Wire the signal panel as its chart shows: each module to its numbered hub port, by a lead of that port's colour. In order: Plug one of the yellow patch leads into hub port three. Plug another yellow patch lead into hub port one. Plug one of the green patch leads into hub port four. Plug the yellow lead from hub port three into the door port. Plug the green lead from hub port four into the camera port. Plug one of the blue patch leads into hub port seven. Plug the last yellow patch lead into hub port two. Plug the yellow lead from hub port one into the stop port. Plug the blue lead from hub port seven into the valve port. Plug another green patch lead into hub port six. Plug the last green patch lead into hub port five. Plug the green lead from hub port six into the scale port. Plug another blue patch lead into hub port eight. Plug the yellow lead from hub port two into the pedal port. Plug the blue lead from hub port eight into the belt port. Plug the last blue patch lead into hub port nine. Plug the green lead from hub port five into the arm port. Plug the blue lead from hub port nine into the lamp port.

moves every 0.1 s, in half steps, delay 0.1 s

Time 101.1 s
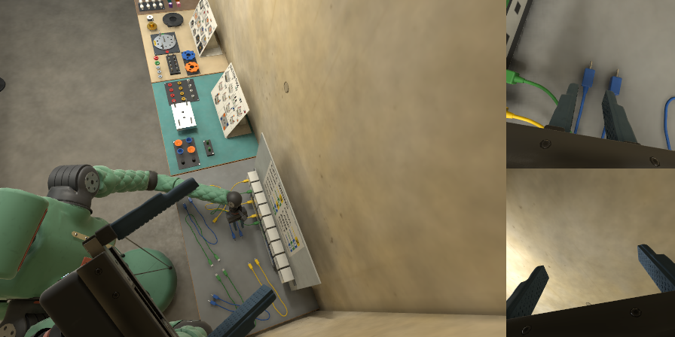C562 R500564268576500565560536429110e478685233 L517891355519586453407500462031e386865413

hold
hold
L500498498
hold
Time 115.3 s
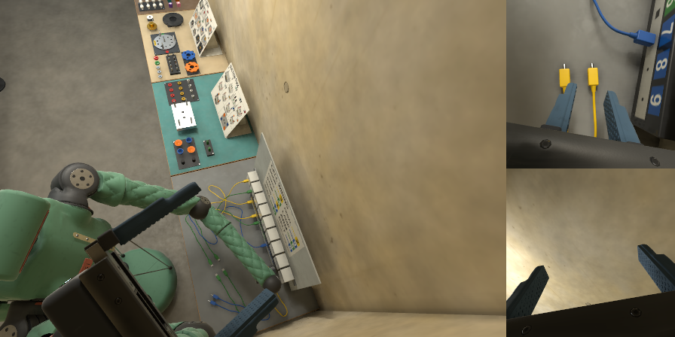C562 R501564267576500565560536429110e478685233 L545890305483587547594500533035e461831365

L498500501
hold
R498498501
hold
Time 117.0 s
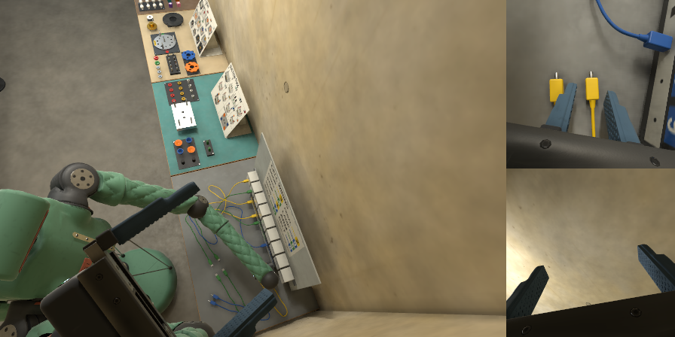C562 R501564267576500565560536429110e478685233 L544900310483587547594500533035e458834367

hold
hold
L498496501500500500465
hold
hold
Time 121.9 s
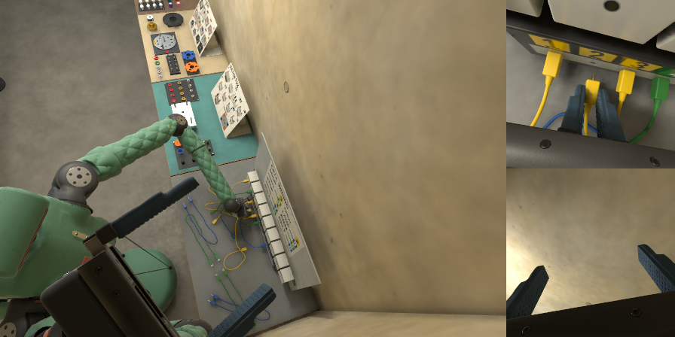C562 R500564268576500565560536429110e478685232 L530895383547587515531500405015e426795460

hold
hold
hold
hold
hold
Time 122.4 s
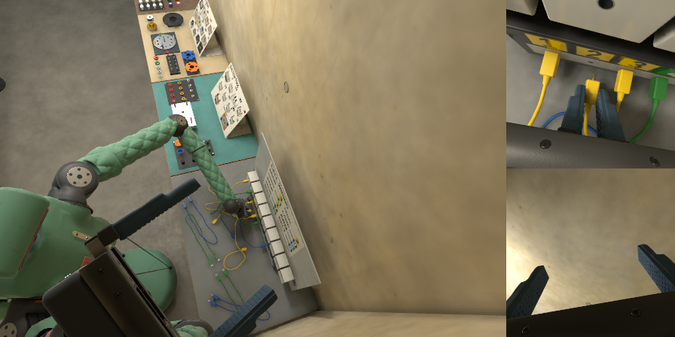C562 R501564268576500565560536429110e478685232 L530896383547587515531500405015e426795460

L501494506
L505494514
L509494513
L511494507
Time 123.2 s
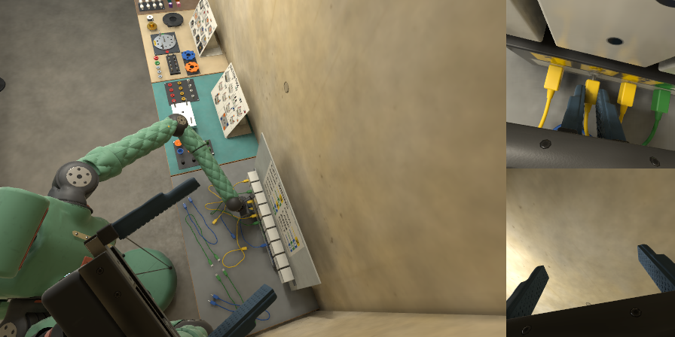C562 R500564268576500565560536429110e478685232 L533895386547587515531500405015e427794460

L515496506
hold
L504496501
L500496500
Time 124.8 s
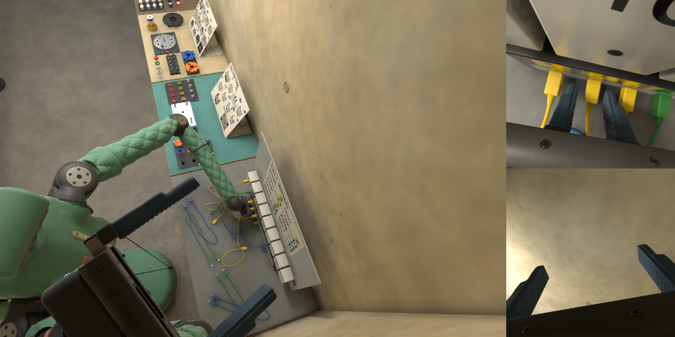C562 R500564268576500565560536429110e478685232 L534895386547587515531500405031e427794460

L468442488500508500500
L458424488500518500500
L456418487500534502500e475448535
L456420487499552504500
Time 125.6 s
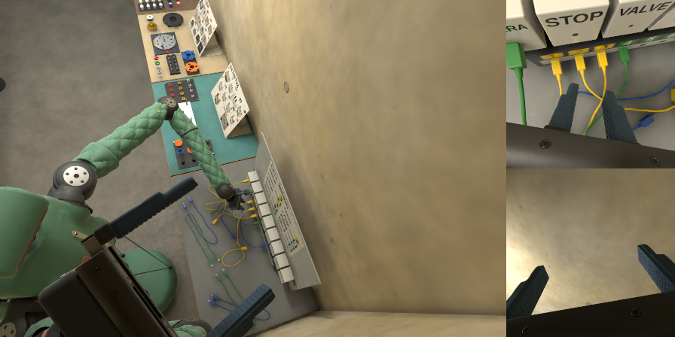C562 R500564268576500565560536429110e478685232 L520870382547588493484500401031e415776473

L460474486501566504500e488462514
L460482488501564504500
L458490488501566504500
L458494488503566505500
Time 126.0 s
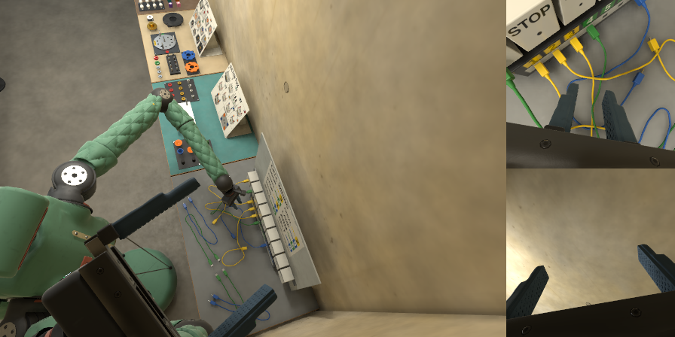C562 R501564268576500565560536429110e478685232 L513864380537590475442501418031e410768477

L460496488503564503500
L460498488503564503500
L459500490503564503500
L458502488504564501500e523498489
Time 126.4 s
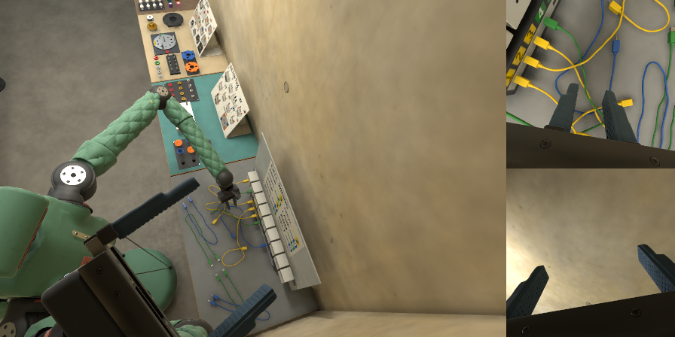C562 R500564268576500565560536429110e478685232 L504864378520591463412500453031e408765478

L458510488506566501500
L458518488506564501500
L459528490504564501500
L459538492504564499500
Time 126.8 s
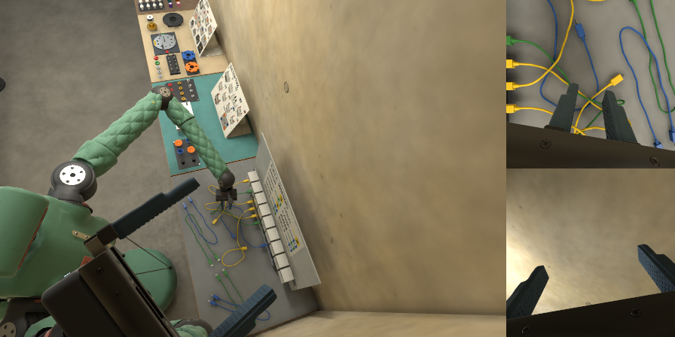C562 R500564268576500565560536429110e478686232 L496867375501592462400500497031e411765477

L459548490504564499500e541524475
L456560487504562499500e546528470
L463566485504550499500e544530470
L467572482502536499500e541536469
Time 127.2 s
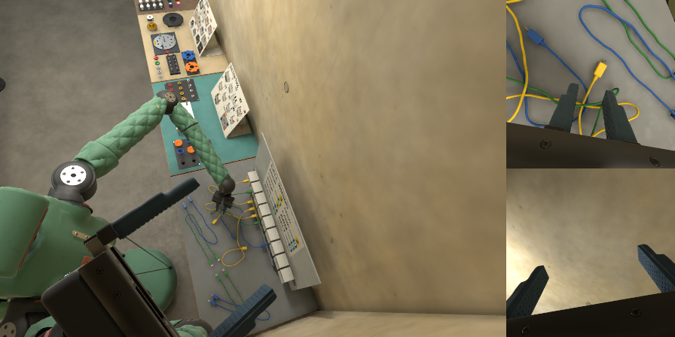C562 R500564268576500565560536429110e478685232 L488877374485593467409500542031e417769473

L476560482502520499500
L484542488502508499500
L494518492
L497504497
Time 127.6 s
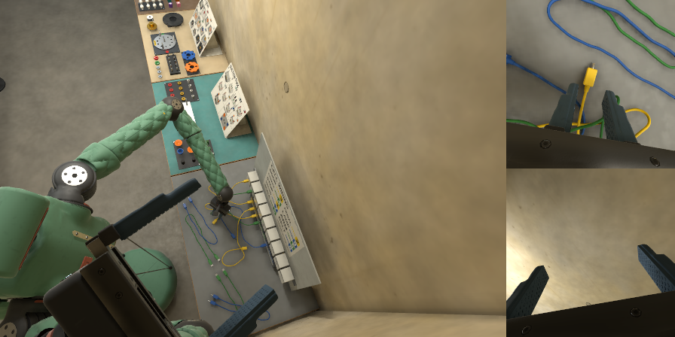C562 R501564268576500565560536429110e478685232 L483890371480594472418500557031e422775469

hold
hold
L495510495500502500500
L493526488500504500500
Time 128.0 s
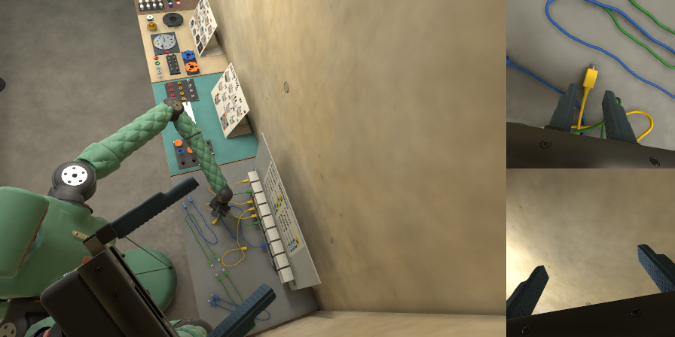C562 R500564268576500565560536429110e478685232 L483891370480594472418500557031e422775469

L492538484500506500500
L492542484500508500500
L491538485500506500500
L491528487500504498500
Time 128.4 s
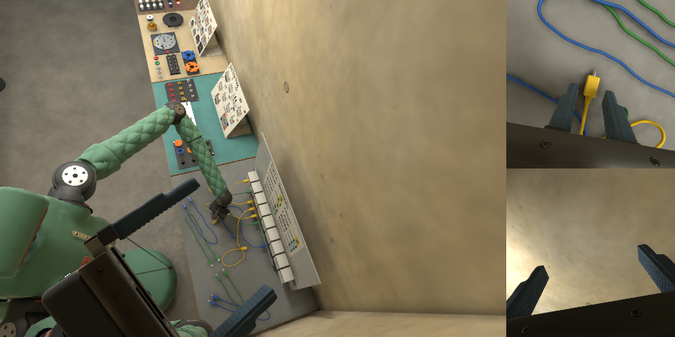C562 R501564268576500565560536429110e478685232 L482898368479594473420500561031e425780466

L494514492500504498500e518512484
L497502497e515504489
Le513502491
L499496498500500500469
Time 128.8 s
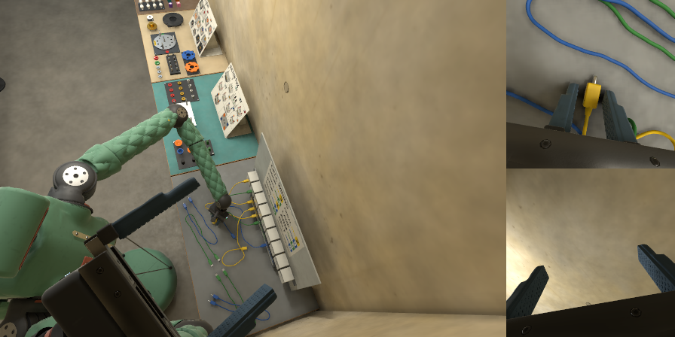C562 R500564268576500565560536429110e478685232 L481903366479594473422500563031e427782464

hold
hold
hold
L499496498
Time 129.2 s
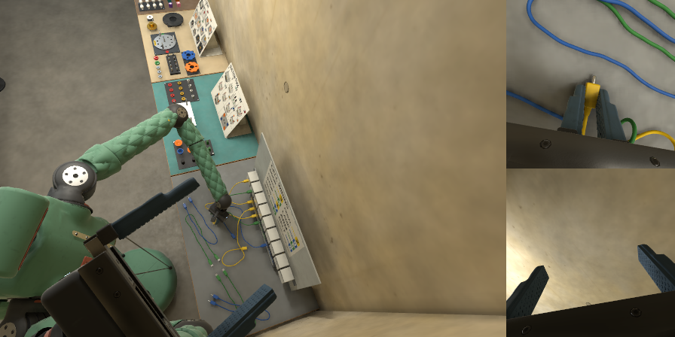C562 R500564268576500565560536429110e478685232 L481902366478594473422500563015e427781464

L492488490
L482478479497500503500
L469466466492500506500
L458456453489500510500
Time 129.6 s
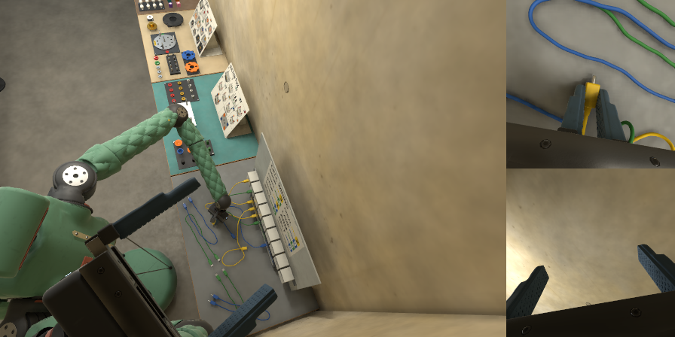C562 R501564268576500565560536429110e478685232 L480901365478594472422500563015e427781464

L455452448487500511500
L459454451485500513500
L468464461485500513500
L481474475487500509500
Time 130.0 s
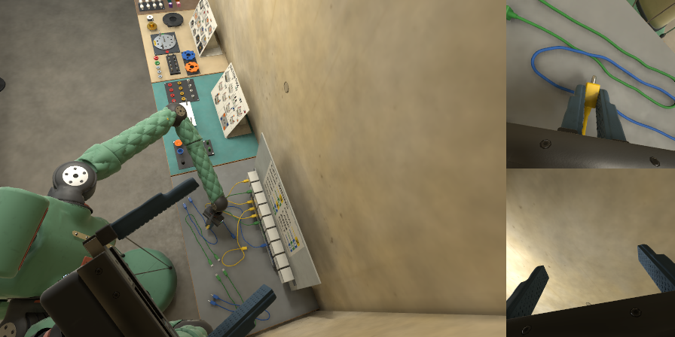C562 R500564268576500565560536429110e478685232 L472892355471589464422500563015e426781466

L491486487
hold
hold
hold
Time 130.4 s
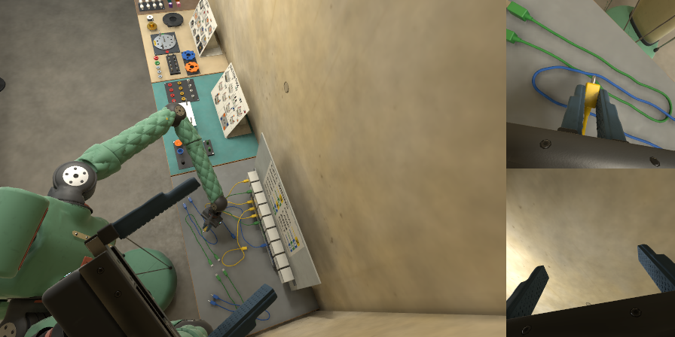C562 R501564268576500565560536429110e478685232 L470889352468585459422500563015e425781466

L504494501502488500500
L513488505502474499500e494490507
L527482515502458499500
L536478519503446497500
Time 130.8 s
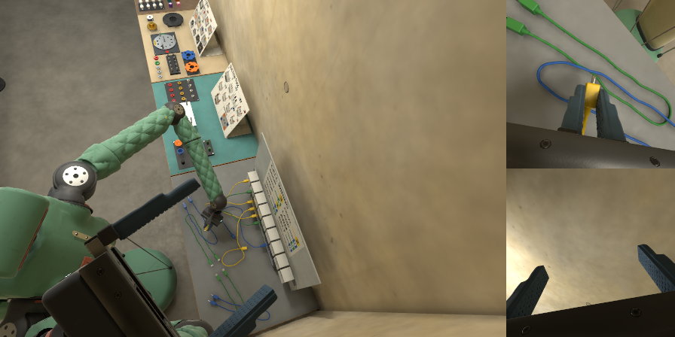C562 R501564268576500565560536429110e478685232 L472888353473586457415500553015e424780467

L542478523505436497500
L544476523507434498500
L548474524506432499500e482484514
L546476522504434499500e487484511
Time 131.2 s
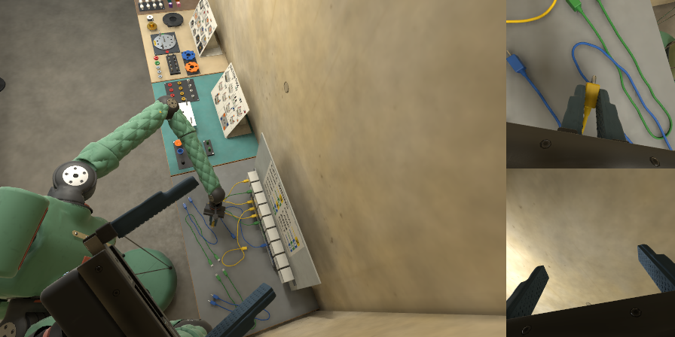C562 R500564268576500565560536429110e478685232 L481883358495588452400500510015e416776472

L546478522504434499500
L544476523506434501500
L544476523506432501500
L543478525506430501500
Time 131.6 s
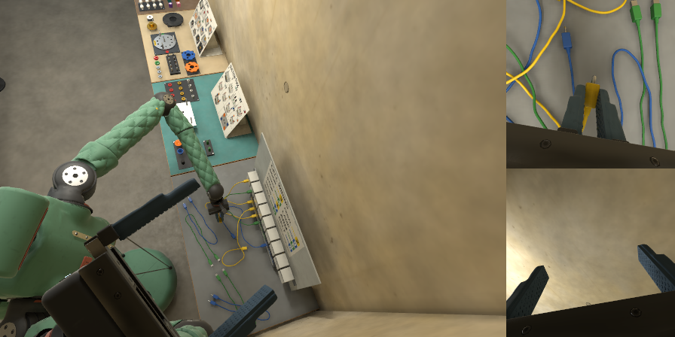C562 R501564268576500565560536429110e478686232 L491879363516589458407499463015e412773475

L544478523506432501500
L544476523503432503500
L544476523503432503500e517514488
L545476525503432503500e524510485
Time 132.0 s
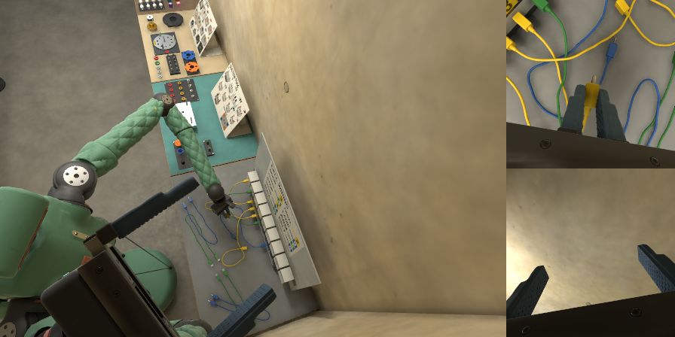C562 R500564268576500565560536429110e478685232 L501875369532591473436500423015e411775475

L543478525503434505500
L541478525503434505500
L544476523503432505500
L544476523503432505500
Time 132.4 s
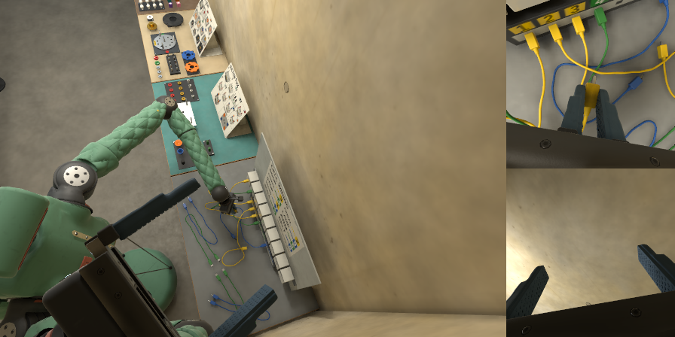C562 R501564268576500565560536429110e478686232 L510871375537592492479500402015e414777473

L544476523501434504500e544512472
L543480525501438504500e546510470
L550498523499456504500e543516469
L555520520500474502500e541520469
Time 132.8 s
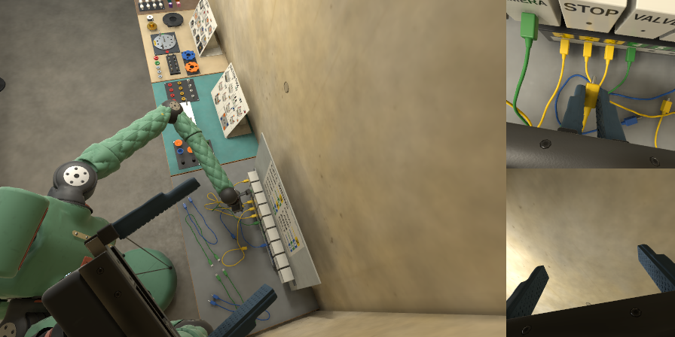C562 R500564268576500565560536429110e478685232 L520867380534594508524500403015e421779469

L548520516
L536510511
L517500504
L504496499
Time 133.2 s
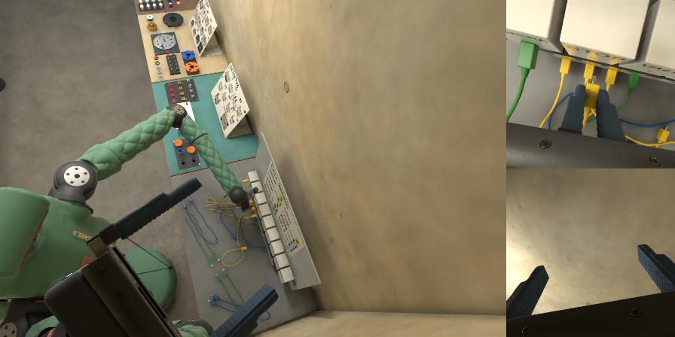C562 R501564268576500565560536429110e478685232 L530871384532594510531500405015e426782465

hold
hold
hold
L503498505503500495500
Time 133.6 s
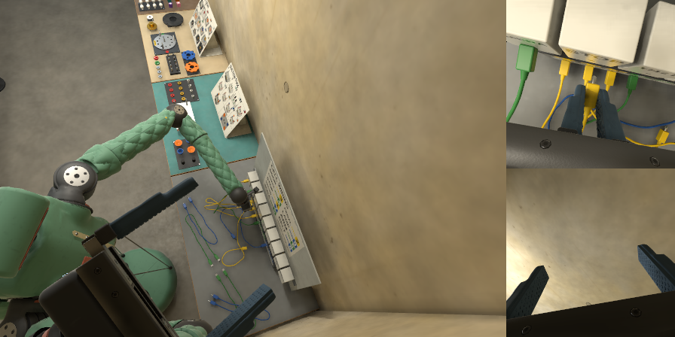C562 R500564268576500565560536429110e478685232 L530871384533594510531500405015e427782465

L509498513505500489500
L513498514502500490500
L514496510502500492500
L513496505
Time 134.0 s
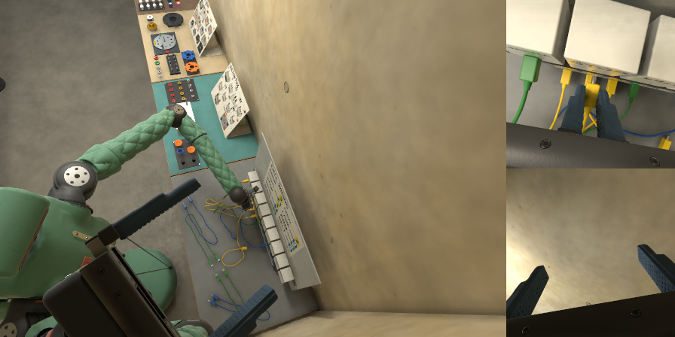C562 R501564268576500565560536429110e478685232 L532871386538592512531500405015e426782465

L514496503
L517498504
L519498505
L516498504
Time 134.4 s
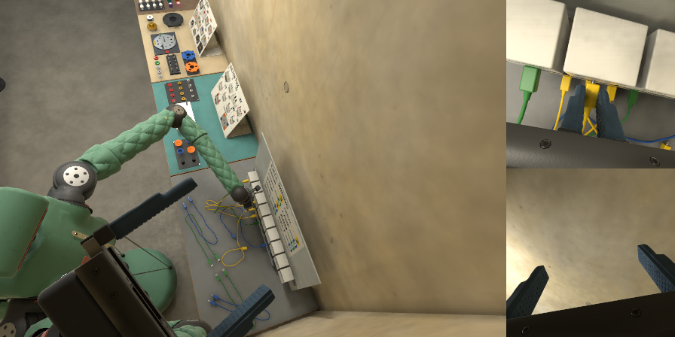C562 R500564268576500565560536429110e478685232 L535871387538591512531500405015e426782465

hold
L504498501
L500498500
L498498500
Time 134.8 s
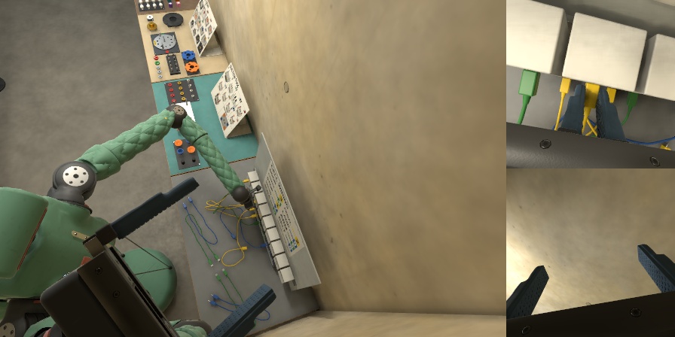C562 R500564268576500565560536429110e478686232 L535871388539591512531500405015e427783464

L497498497
hold
hold
L497498497500500500516
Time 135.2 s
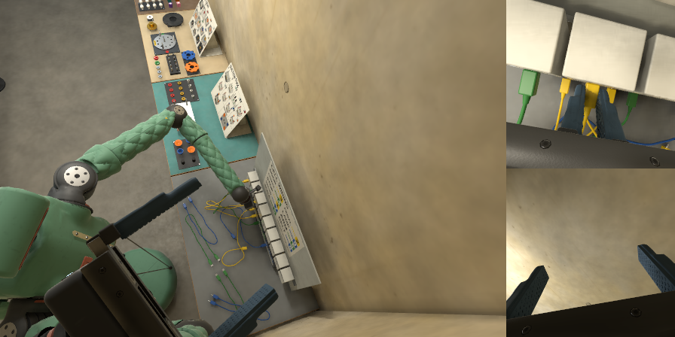C562 R501564268576500565560536429110e478685232 L535871388539591513531500405015e426783464

hold
hold
hold
L495486497
L487472495
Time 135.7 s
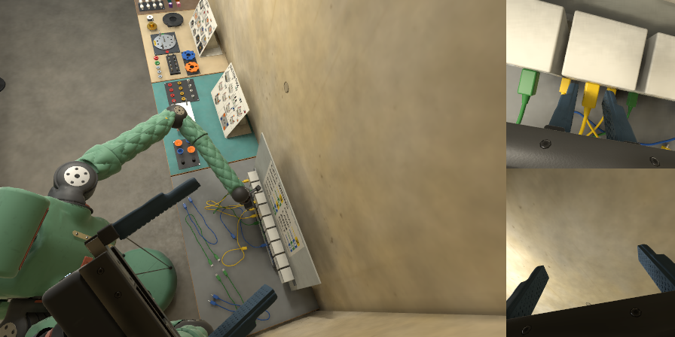C562 R501564268576500565560536429110e478685232 L535871388539591513531500405031e426783464

L476458488500504500500
L462446478500512502500e496478509
L453458464500528502500e493478511
L450486451500546502500
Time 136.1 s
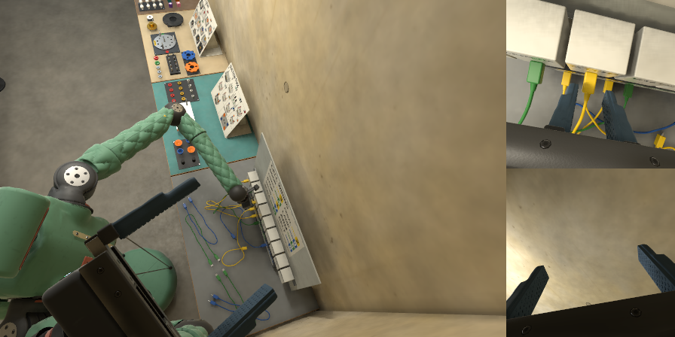C562 R500564268576500565560536429110e478685232 L531864385539591511527500404031e424780467

L447510438501558504500
L450510436501562504500
L451504439501562504500
L449500438499562504500e509492496
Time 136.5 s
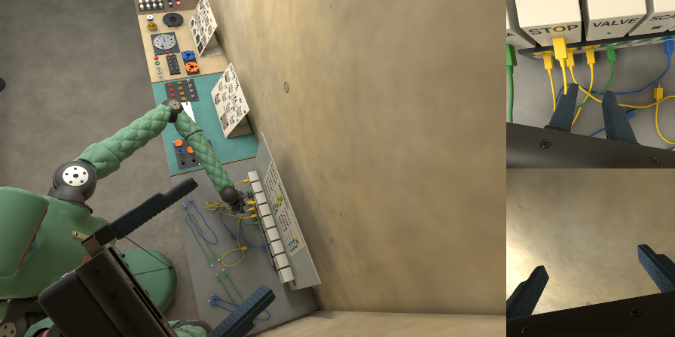C562 R500564268576500565560536429110e478685232 L521864374539592497490501400031e422778469

L449508438501560504500e516494492
L447524438501562504500e522504485
L451548441501558504500e526518479
L458572446501552502500e529530472
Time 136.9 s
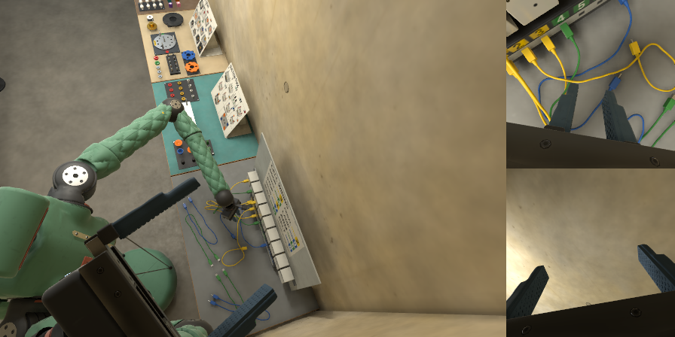C562 R500564268576500565560536429110e478685232 L511867362531593482448501414031e423776468

L470582454501540502500e533538467
L482584463501526502500e533540465
L496568472500514500500e531536466
L500548482500506500500
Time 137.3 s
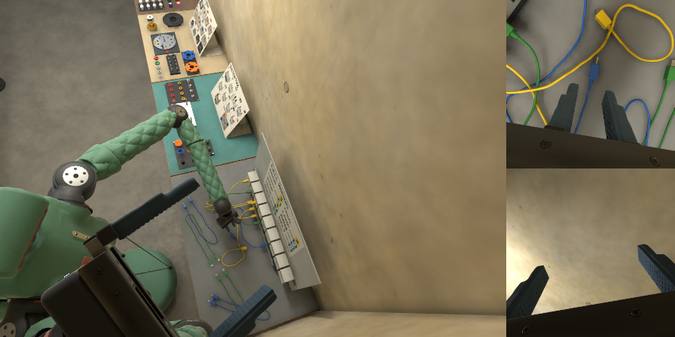C562 R501564268576500565560536429110e478685232 L505883352523594475426500433031e428783463

L501526488500502500500
L499510496
hold
hold
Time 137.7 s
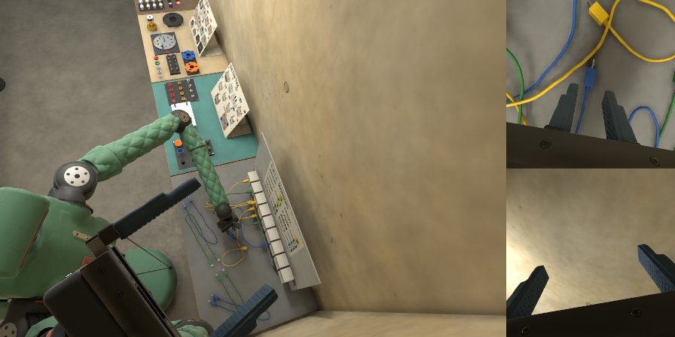C562 R501564268576500565560536429110e478685232 L506891350522594474424500436031e430787460

hold
L504510493500500500493
L509526488
L512538486
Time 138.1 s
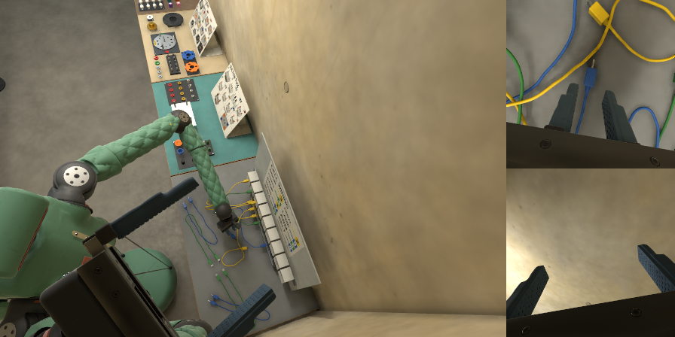C562 R500564268576500565560536429110e478685232 L506892349522594474424500436031e431787460

L511540488
L507534487
L505528489
L501514494
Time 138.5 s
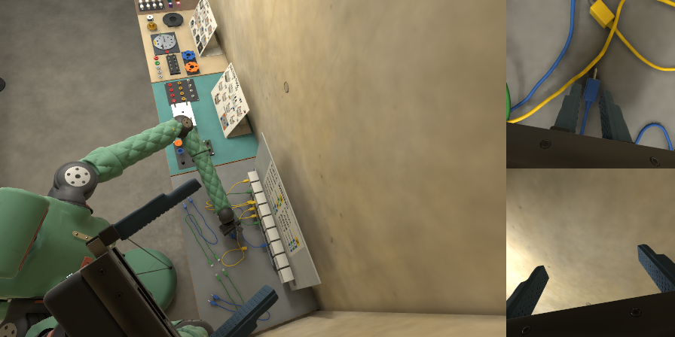C562 R501564268576500565560536429110e478685232 L509900347522594474423500436024e434792456

hold
hold
L499496498500500498476
hold
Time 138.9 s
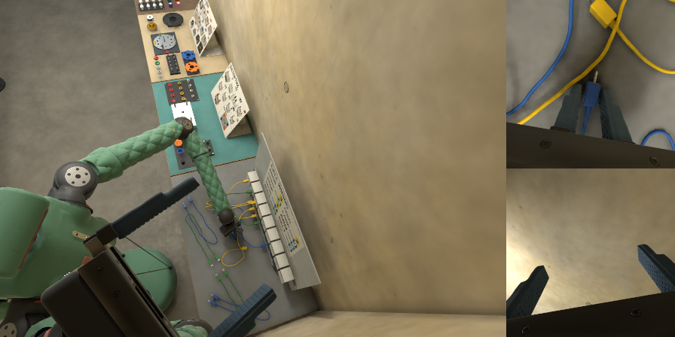C562 R500564268576500565560536429110e478685232 L509902346522594474424500436024e434793455

hold
hold
L496494499
L493482502
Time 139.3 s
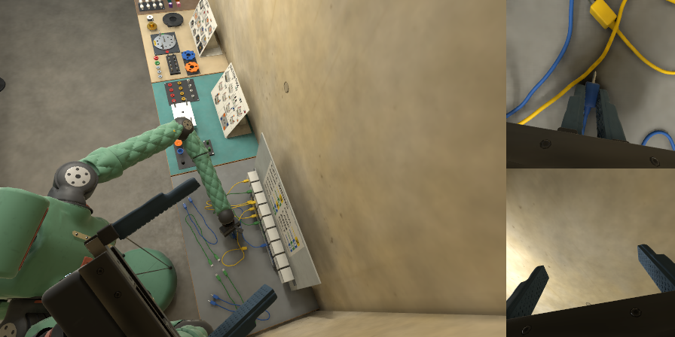C562 R501564268576500565560536429110e478685232 L510902346523594474424500436015e434794455

L490468506
L487450511500498500500e499472514
L486438515
L488444514
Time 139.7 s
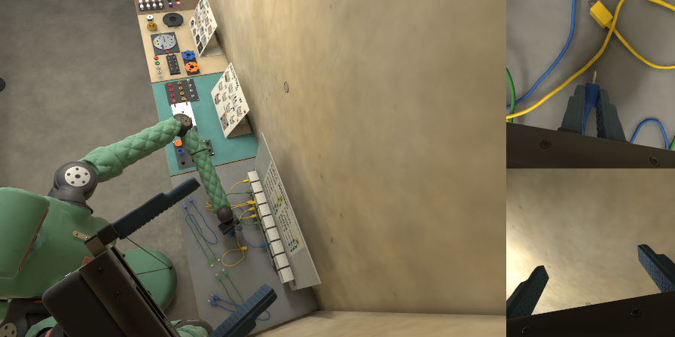C562 R500564268576500565560536429110e478685232 L508895348523594474424500435015e432790457

L489460510
L493478502
hold
L499498498
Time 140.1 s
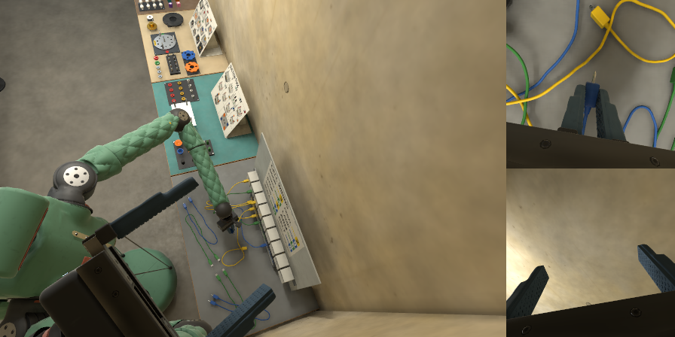C562 R500564268576500565560536429110e478685232 L506888350523594474424500435015e430786461

hold
L498496500502498500500
L501490502502490500500
L509482506500480500500
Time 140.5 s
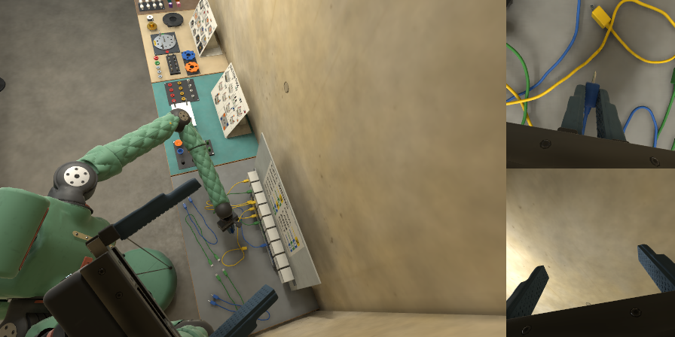C562 R501564268576500565560536429110e478685232 L507888350523594475425500434015e430786461

L516474512500466500500
L523468516500454500500
L528462519500446500500
L532458520500440500500e511504490
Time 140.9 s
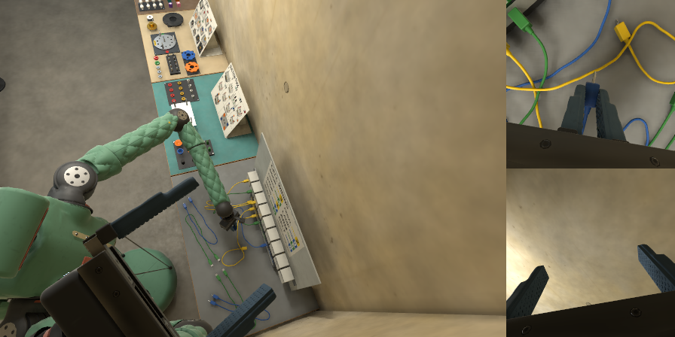C562 R500564268576500565560536429110e478685232 L511883354528594481445500416015e429786462

L532456522502438499500e515502487
L532456522502438499500e518504486
L532456522500438500500e521506482
L532458522500440500500e523506481
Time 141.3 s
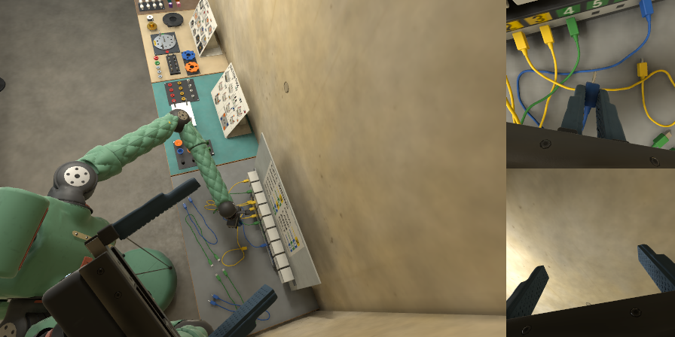C562 R501564268576500565560536429110e478685232 L518875359534594496487500401015e430786461

L532460522500442500500e526506478
L536468521502446500500e529508474
L542492521502462500500e529512472
L549514518502482499500e528516472
